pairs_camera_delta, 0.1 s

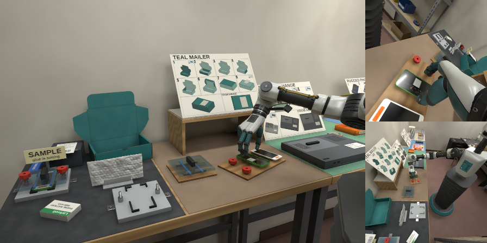R 272 110 947, 0 97 25, -79 15 -60, 67, tips 15 7 125, 24 89 125, 6 90 125, -10 40 65, -21 39 59. Base. Camera 427, -1 -96 -27

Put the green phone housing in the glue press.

position x=+0 y=+2 z=+1 rotation rx=+0.1 ry=+0.0 rz=+0.0 grip=+4 thumb thumb_x=+0 thumb_y=-3 thumb_z=+0 index index_x=+0 index_y=+1 index_z=+0 middle middle_x=+0 middle_y=+0 middle_z=+0 ring ring_x=+0 ring_y=+0 ring_z=+0 little little_x=+0 little_y=+0 little_z=+1 | base forward=+0 left=+0 turn_left=+0.0
